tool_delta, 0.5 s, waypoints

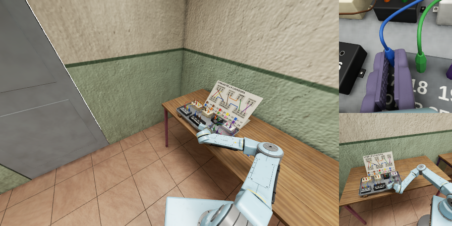R 331 665 617, 55 33 77, 81 0 -58, 9. Base. Camera 749, 0 64 76, 100 0 0

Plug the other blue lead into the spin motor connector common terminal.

R501499502499497500491 B500500500
